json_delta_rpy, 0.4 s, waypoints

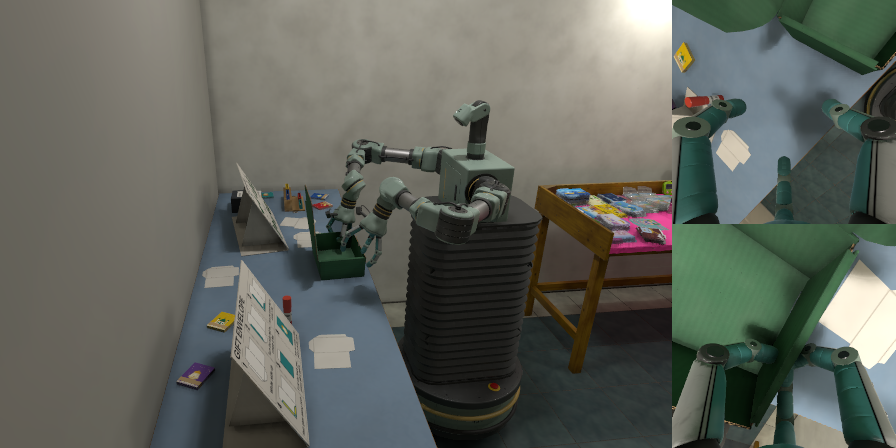R 520 -119 42, 27 1 -96, 3 -100 0, 6, tips 0 -15 132, 6 6 131, -7 6 130. L 496 236 155, 44 0 -90, -45 -87 -22, 96, tips 0 56 147, 48 -28 147, -48 -28 147. Base. Camera 776 1686 896, -13 -91 -40, -99 14 0

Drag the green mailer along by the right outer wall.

{"right": {"position": {"x": 1.1, "y": -4.6, "z": 34.8}, "rotation": {"roll": -0.2, "pitch": 0.8, "yaw": 0.0}, "grip": 0.05, "thumb": {"thumb_x": 0.0, "thumb_y": -1.0, "thumb_z": 0.0}, "index": {"index_x": 1.0, "index_y": 0.0, "index_z": 0.0}, "middle": {"middle_x": -1.0, "middle_y": 0.0, "middle_z": 0.0}}, "left": {"position": {"x": -0.1, "y": 0.6, "z": -0.1}, "rotation": {"roll": -0.1, "pitch": 0.0, "yaw": 0.0}, "grip": 0.68, "thumb": {"thumb_x": 0.0, "thumb_y": 0.0, "thumb_z": 0.3}, "index": {"index_x": -0.3, "index_y": 0.2, "index_z": -0.3}, "middle": {"middle_x": 0.3, "middle_y": 0.3, "middle_z": -0.3}}}
